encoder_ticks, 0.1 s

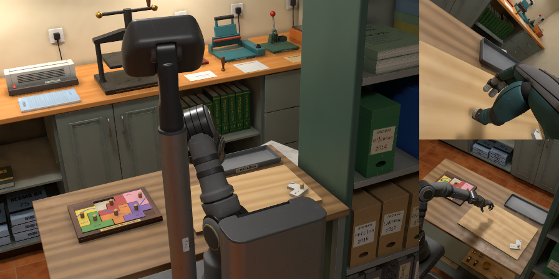R joints -13 28 -35 109 30 13 -12, 526 -158 943, 0 0 -100, 87 -50 -1, 33, tips 12 16 105, 18 62 106, 3 62 105. Torso joints 570. Base. Camera -919 430 1851, 84 -33 -44, -39 -92 -5
1903,2365,1646,3291,2392,2196,1913,33,12,16,105,18,62,106,3,62,105,570,0,0,2048

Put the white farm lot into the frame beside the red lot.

1826,2413,1526,3285,2390,2211,2035,35,12,16,105,18,63,105,3,63,105,570,0,0,2048
